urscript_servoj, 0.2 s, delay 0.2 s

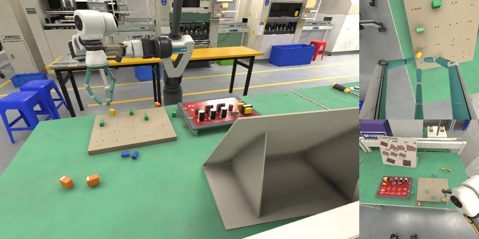R joints 124 72 -79 104 97 -108 75, 621 -462 64, 8 0 -100, 75 -66 6, 31, tips 0 -22 199, 19 11 200, -19 11 199. Torso joints 112. Base. Camera 1366 -376 398, -81 26 -53, 30 95 0
servoj([2.1629, 1.2533, -1.3705, 1.8113, 1.6919, -1.8932, 1.3045])
rq_move(209)
set_thumb([0.000, -0.022, 0.199])
set_index([0.019, 0.011, 0.200])
set_middle([-0.019, 0.011, 0.199])
set_torso([0.112])
set_base([0.000, 0.000, 0.0000])

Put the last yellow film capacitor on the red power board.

servoj([2.1862, 1.1999, -1.4087, 1.7621, 1.7129, -1.9111, 2.1663])
set_middle([-0.020, 0.011, 0.199])
set_base([0.000, 0.000, 0.0002])
